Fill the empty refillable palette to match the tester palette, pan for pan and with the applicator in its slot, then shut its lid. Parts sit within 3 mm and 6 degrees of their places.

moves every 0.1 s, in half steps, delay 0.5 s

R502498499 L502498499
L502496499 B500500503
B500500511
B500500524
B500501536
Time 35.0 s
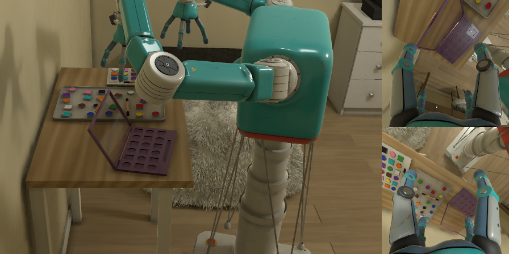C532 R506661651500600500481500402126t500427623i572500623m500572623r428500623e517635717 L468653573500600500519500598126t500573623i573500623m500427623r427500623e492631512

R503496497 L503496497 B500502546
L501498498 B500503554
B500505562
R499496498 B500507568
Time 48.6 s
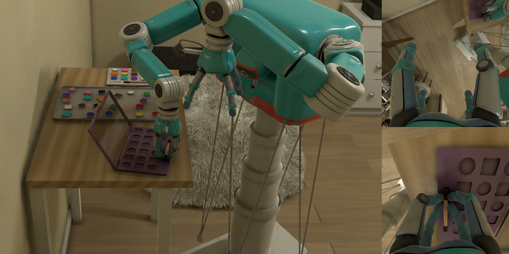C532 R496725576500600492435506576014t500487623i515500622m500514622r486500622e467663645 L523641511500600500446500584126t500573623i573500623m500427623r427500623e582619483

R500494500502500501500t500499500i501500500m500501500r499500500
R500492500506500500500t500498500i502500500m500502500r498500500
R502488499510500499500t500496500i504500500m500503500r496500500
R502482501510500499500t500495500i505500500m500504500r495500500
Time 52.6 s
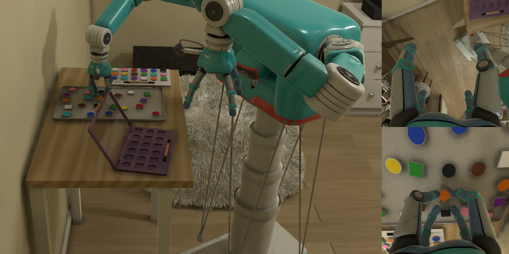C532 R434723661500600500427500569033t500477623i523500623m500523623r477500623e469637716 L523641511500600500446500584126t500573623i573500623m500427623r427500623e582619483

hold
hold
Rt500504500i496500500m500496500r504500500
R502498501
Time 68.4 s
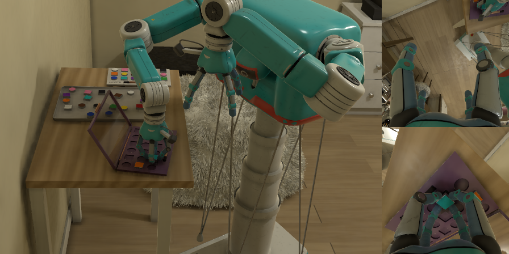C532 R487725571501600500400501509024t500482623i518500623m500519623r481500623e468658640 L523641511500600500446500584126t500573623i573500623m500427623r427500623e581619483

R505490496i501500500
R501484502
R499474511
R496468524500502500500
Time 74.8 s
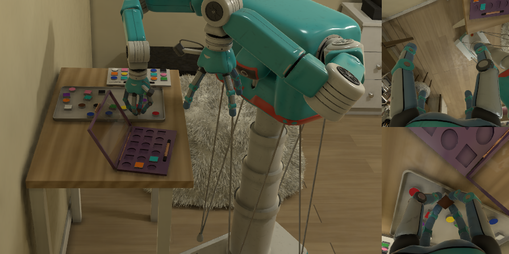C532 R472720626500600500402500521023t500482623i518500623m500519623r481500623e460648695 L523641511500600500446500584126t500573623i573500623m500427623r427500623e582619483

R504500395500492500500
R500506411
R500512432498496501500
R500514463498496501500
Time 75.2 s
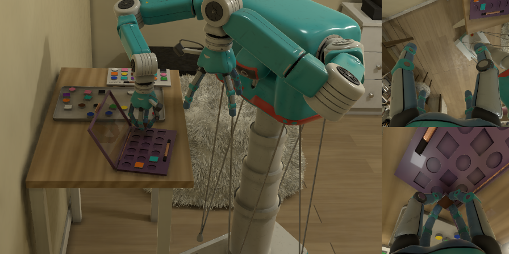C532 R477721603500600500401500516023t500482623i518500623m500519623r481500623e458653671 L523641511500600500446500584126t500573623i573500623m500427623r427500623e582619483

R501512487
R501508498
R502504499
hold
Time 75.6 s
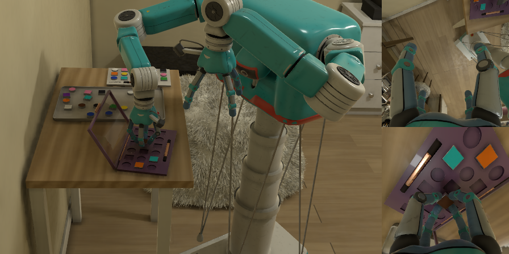C532 R478723583501600501401501511023t500482623i518500623m500519623r481500623e462656653 L523641511500600500446500584126t500573623i573500623m500427623r427500623e582619483

hold
hold
R501498502t500501500i498500499m500498499r501500500
Rt500500501i499500500m500499500r501500500
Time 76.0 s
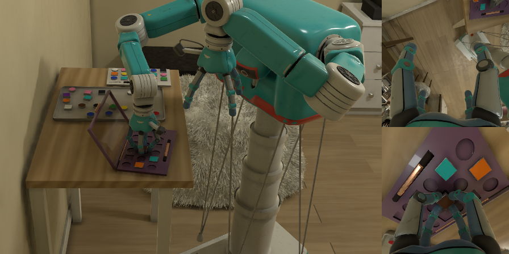C532 R478725581501600500401501510023t500482623i518500623m500519623r481500623e463658651 L523641511500600500446500584126t500573623i573500623m500427623r427500623e582619483

R502496501t500499500i502500500m500502500r498500500
R504494499t500497500i503500500m500503500r497500500
R507494494t500496500i503500500m500504500r496500500
R511492487t500497500i503500500m500503500r498500500
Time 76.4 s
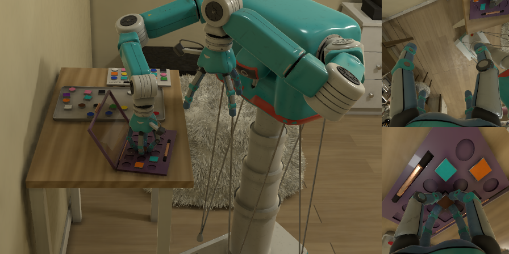C532 R478725581501600500401501510023t500482623i518500623m500519623r481500623e463658651 L523641511500600500446500584126t500573623i573500623m500427623r427500623e582619483

R511492487t500498500r499500500
R510494491i502500500r499500500
R505490496t500499500
R501482502
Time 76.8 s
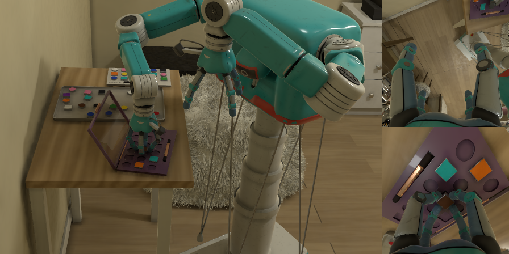C532 R478725581501600500401501510028t500479623i520500623m500521623r479500623e463658650 L523641511500600500446500584126t500573623i573500623m500427623r427500623e582619483

R501472510
R503466524500498500500
R502468551
R499472579500496500500e478478570
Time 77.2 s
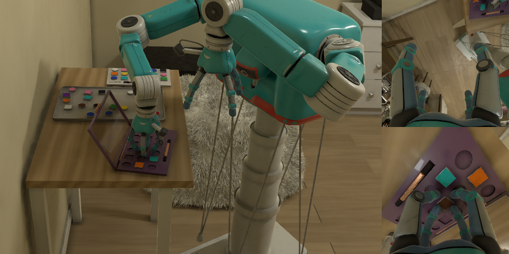C532 R480724579501600500401501510032t500477623i523500623m500523623r477500623e464658648 L523641511500600500446500584126t500573623i573500623m500427623r427500623e582619483

R496484597e479478591
R491494604500496500500
R486498608500496500500
R477496606502496499500
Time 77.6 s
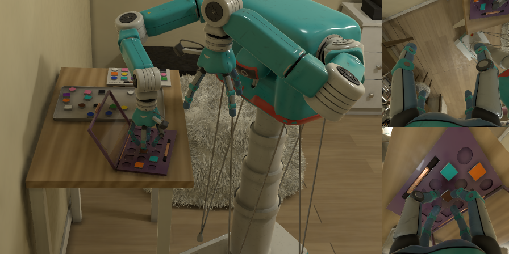C532 R480718584500600500400500509033t500477623i523500623m500523623r477500623e461655654 L523641511500600500446500584126t500573623i573500623m500427623r427500623e582619483

R466496603502496499500
R457496599500496500500
R443496593500496500500
R427496582500494500500
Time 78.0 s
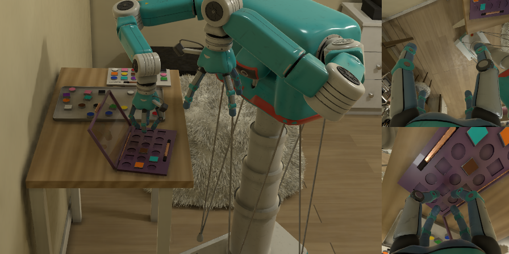C532 R477717606500600500400500506033t500477623i523500623m500523623r477500623e458651675 L523641511500600500446500584126t500573623i573500623m500427623r427500623e582619483

R413496570e518462557
R408496557502496499500e511470534
R400496542502496499500
R394498531500496500500
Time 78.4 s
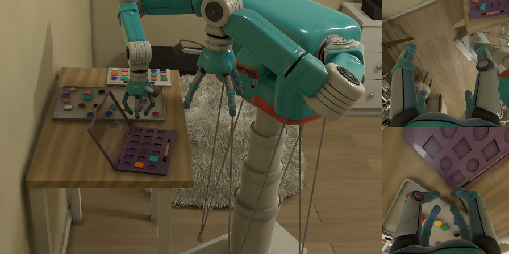C532 R469717624500600500400500504033t500477623i523500623m500523623r477500623e459647692 L523641511500600500446500584126t500573623i573500623m500427623r427500623e582619483

R394498523499494502500
R393498517501494502500
R392498513
R397498510500496500500
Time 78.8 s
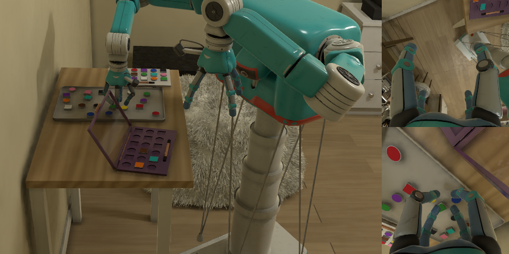C532 R447717639501600501400501500033t500477623i523500623m500523623r477500623e463639705 L523641511500600500446500584126t500573623i573500623m500427623r427500623e581620483

R414504505
R434508502501496502500
R459510501
R477508500
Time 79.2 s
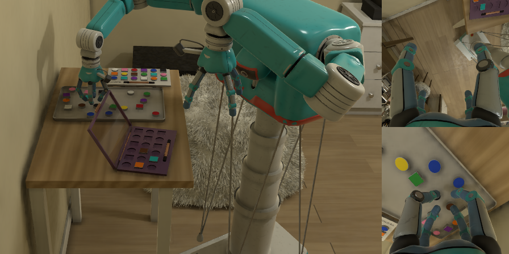C532 R427717642501600500400501497033t500477623i523500623m500523623r477500623e462641702 L523641511500600500446500584126t500573623i573500623m500427623r427500623e581619483

R492506500
R498502501
hold
R502498501
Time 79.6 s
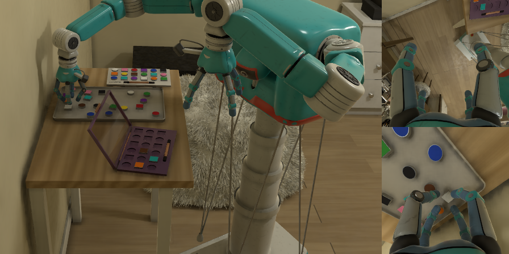C532 R409719642501600500400501494033t500477623i523500623m500523623r477500623e459646691 L523641511500600500446500584126t500573623i573500623m500427623r427500623e582619483

hold
hold
R504506501
R507514502
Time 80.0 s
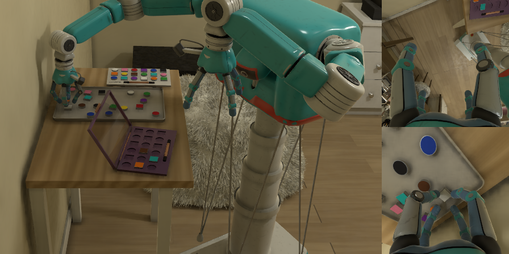C532 R407721642500600500400500494033t500477623i523500623m500523623r477500623e459647689 L523641511500600500446500584126t500573623i573500623m500427623r427500623e581619483

R506520500500498500500
R502520499
R501514502
R501506504
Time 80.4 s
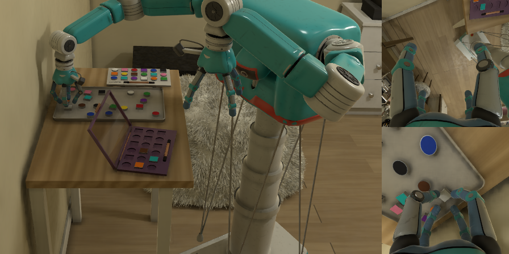C532 R408721642500600500400500494033t500477623i523500623m500523623r477500623e459647689 L523641511500600500446500584126t500573623i573500623m500427623r427500623e581619483

R502500501
hold
hold
Rt500504500i496500500m500496500r504500500
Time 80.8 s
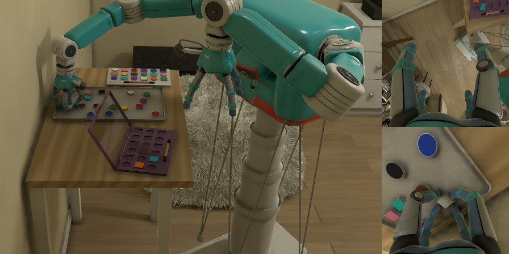C532 R408726643500600501400500493033t500477623i523500623m500523623r477500623e459650689 L523641511500600500446500584126t500573623i573500623m500427623r427500623e581620483

Rt500505500m500495500
Rt500505500i495500500r505500500
Rt500505500i495500500m500495500r505500500
Rt500505500i495500500m500495500r505500500
R500494500t500501499i499500499m500498499r502500499
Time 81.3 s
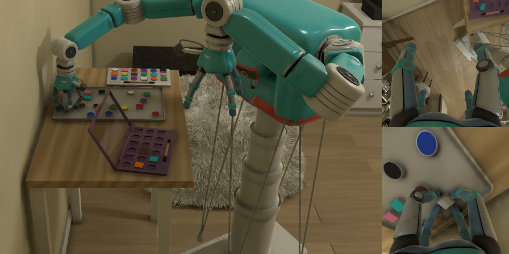C532 R408726643500600500400500493031t500478623i522500623m500523623r477500623e459650689 L523641511500600500446500584126t500573623i573500623m500427623r427500623e581619483

R502486499t500503498i496500498m500495498r504500498
R516476500
R535468501498502501500m500496498e505470534
R566472500500504500500
